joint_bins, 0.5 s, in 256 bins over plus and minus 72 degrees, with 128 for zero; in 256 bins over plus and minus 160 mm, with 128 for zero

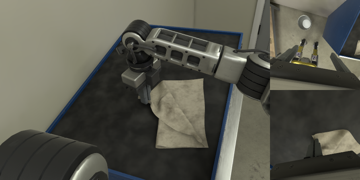R joints 67 62 -51 67 -108 102 -164, 478 -502 23, 0 -1 -100, -29 -96 1, 2. L joints 116 6 -83 92 -64 98 -91, 338 -49 200, 0 0 -100, 0 -100 0, 110. Torso joints 433. Camera 240 2 557, 35 -66 -66, -92 -37 -12

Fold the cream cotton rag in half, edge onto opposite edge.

127 144 136 142 138 130 152 8 128 128 128 128 128 128 128 255 128
